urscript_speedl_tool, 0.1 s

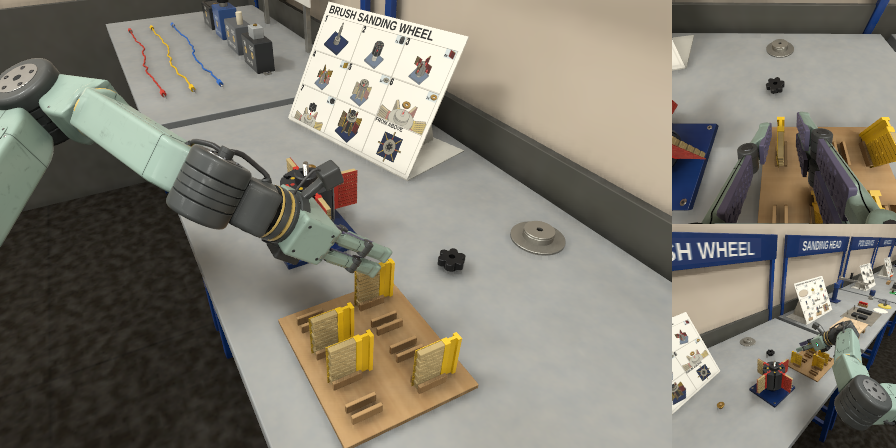R 31 430 513, 69 64 33, 43 0 -90, 28. Base. Camera 1396, -1 60 80, 100 2 0

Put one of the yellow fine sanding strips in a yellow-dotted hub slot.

speedl(in_tool([-0.053, -0.017, 0.053, 0.00, 0.00, 0.00]), a=5)
rq_move(195)
set_base([0.000, 0.000, 0.00])
